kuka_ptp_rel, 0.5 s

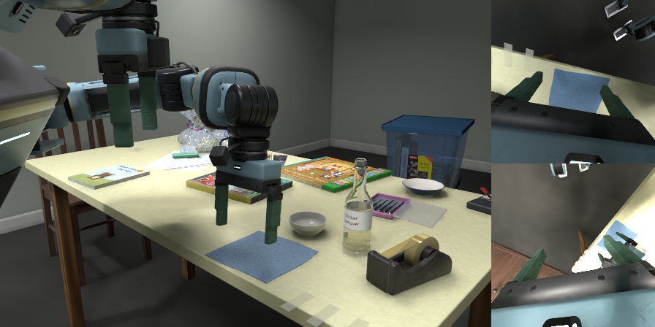R joints 154 27 -86 104 -59 100 -99, 424 -83 287, 0 0 -100, 0 100 0, 110. L joints 132 19 -96 83 103 -84 109, 557 49 90, -6 -10 -99, -72 69 -2, 110. Torso joints 287. Camera 579 -611 376, -3 97 -25, 100 2 -2

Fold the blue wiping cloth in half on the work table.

R: PTP_REL {A1 0.06, A2 -0.01, A3 0.03, A4 -0.03, A5 0.04, A6 0.04, A7 0.00}
L: PTP_REL {A1 3.30, A2 -1.79, A3 -4.48, A4 -1.38, A5 -0.71, A6 -0.87, A7 1.85}
